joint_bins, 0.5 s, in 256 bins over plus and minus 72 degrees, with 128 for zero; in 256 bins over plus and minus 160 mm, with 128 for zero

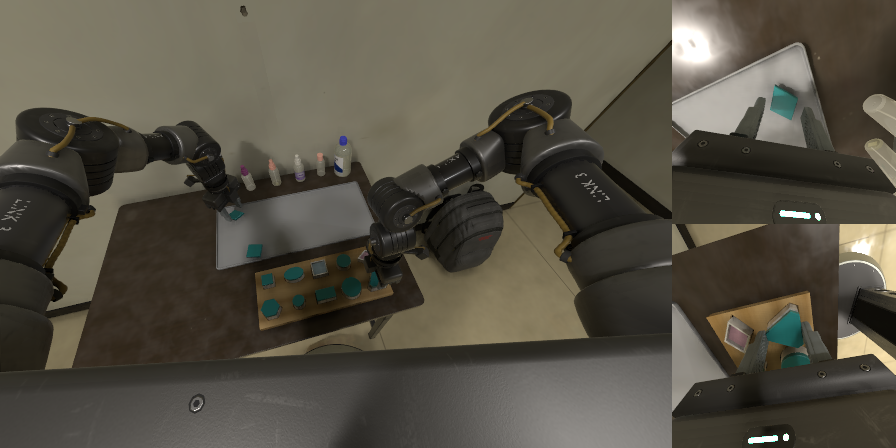R joints 86 14 -119 121 -65 -19 92, 364 -130 62, 0 0 -100, -98 -21 0, 47. L joints 86 22 -129 58 -53 17 20, 626 316 37, 0 0 -100, 91 -41 0, 51. Torso joints 754. Base. Camera 121 -4 687, 56 -3 -83, -5 -100 0

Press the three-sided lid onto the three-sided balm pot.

124 128 127 123 130 125 124 86 126 127 128 125 129 129 127 118 128 128 128 128
